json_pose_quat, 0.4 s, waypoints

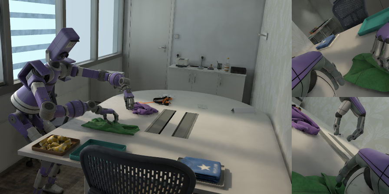R 583 2 45, 30 27 -92, 68 61 40, 31, tips 15 23 124, 21 70 126, 4 69 125, -13 70 122. L 654 133 124, 14 -16 -98, -63 75 -21, 30, tips 15 -24 124, 21 -69 125, 4 -69 125, -12 -70 122. Base. Camera 1367 -1882 782, -27 93 -26, 96 29 6
{"right": {"position": [0.583, 0.002, 0.045], "rotation": [0.085, 0.400, 0.893, 0.187], "gripper": 0.031, "thumb": [0.015, 0.023, 0.124], "index": [0.021, 0.070, 0.126], "middle": [0.004, 0.069, 0.125], "ring": [-0.013, 0.070, 0.122]}, "left": {"position": [0.654, 0.133, 0.124], "rotation": [0.037, -0.340, 0.934, -0.100], "gripper": 0.030, "thumb": [0.015, -0.024, 0.124], "index": [0.021, -0.069, 0.125], "middle": [0.004, -0.069, 0.125], "ring": [-0.012, -0.070, 0.122]}, "base": [0.000, 0.000, 0.000]}

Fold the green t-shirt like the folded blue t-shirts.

{"right": {"position": [0.584, 0.003, 0.047], "rotation": [0.083, 0.397, 0.895, 0.188], "thumb": [0.016, 0.023, 0.124], "index": [0.021, 0.069, 0.126], "middle": [0.004, 0.070, 0.125]}, "left": {"position": [0.653, 0.133, 0.124], "thumb": [0.015, -0.024, 0.125], "index": [0.021, -0.070, 0.125], "middle": [0.004, -0.070, 0.125]}, "base": [-0.001, 0.000, 0.000]}
